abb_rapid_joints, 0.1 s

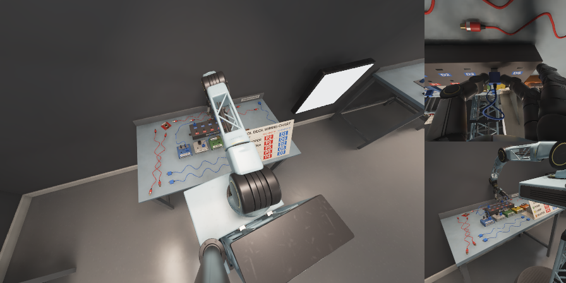R joints 7 80 -12 51 5 82 83, 768 -190 951, -54 0 -84, -12 -99 8, 21, tips 0 -24 175, 30 94 177, 0 20 178, -30 94 177. Torso joints 755. Camera 4 176 1892, 49 -21 -85, -40 -92 0
MoveAbsJ [7.5,79.7,-11.9,50.8,4.9,82.3,83.2], vmax, fine, tool0;
g_MoveTo 20.7;
Set_thumb [0.0,-24.1,175.1];
Set_index [30.3,94.0,177.0];
Set_middle [0.0,19.9,177.9];
Set_ring [-30.3,94.5,176.8];
Set_torso [754.6];

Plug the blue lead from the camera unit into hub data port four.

MoveAbsJ [7.5,79.9,-11.9,50.7,4.9,82.2,83.2], vmax, fine, tool0;
g_MoveTo 5.2;
Set_thumb [0.0,-15.2,172.5];
Set_index [30.3,94.1,176.9];
Set_middle [0.0,5.7,172.8];
Set_ring [-30.3,93.6,177.1];
